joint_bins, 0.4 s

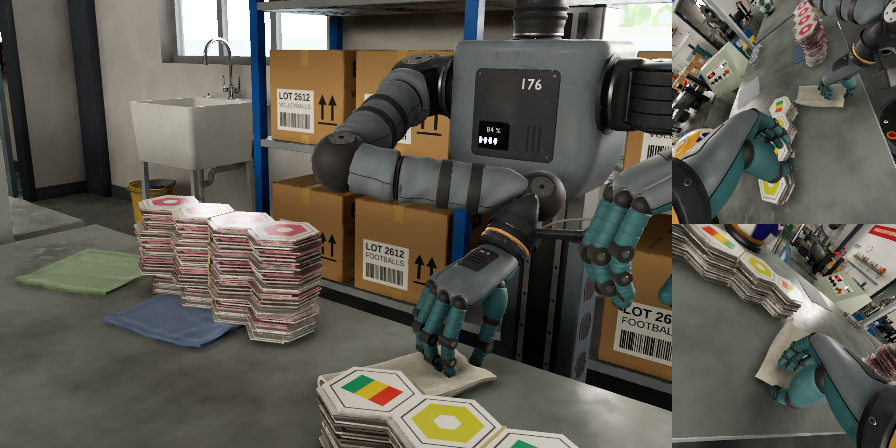R joints 72 -4 -103 109 34 -115 126, 352 69 18, 13 -4 -99, 95 -29 14, 33, tips 14 22 124, 21 70 126, 4 71 125, -12 71 122, -27 73 109. L joints 87 73 -73 94 116 -77 -44, 429 267 183, 0 -1 -100, -42 91 -1, 23, tips 15 -28 124, 21 -66 125, 4 -66 125, -13 -66 122, -28 -68 110. Torso joints 653. Camera 960 382 369, -74 -62 -27, -64 77 0

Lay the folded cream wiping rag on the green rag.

128 128 128 128 128 128 128 47 129 130 128 128 122 128 128 124 128 128 123 128 128 123 128 128 128 128 128 128 128 128 62 128 128 128 128 128 128 128 128 128 128 128 128 128 128 128 128
